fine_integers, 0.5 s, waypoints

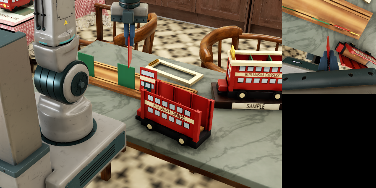R 383 -8 239, 0 1 -100, 41 -91 0, 3. Base. Camera -647 -652 774, 74 43 -52, 51 -86 1
38272,-762,23932,-30652,-6642,-40,328,0,0,0

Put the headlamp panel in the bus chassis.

33828,-11027,22728,-31334,2110,-52,0,1,-1,-2
